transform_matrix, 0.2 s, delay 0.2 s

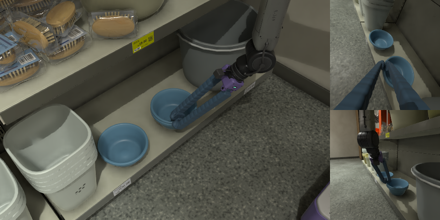R 822 214 243, 43 40 -81, 85 -48 21, 8. Camera 273 780 1200, 49 -44 -75, -68 -74 -1
matrix: 0.304 0.849 0.431 0.822 0.777 -0.483 0.404 0.214 0.551 0.212 -0.807 0.243; gripper: 0.008

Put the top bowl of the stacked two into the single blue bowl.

matrix: 0.305 0.848 0.434 0.821 0.778 -0.484 0.400 0.215 0.549 0.215 -0.807 0.242; gripper: 0.040
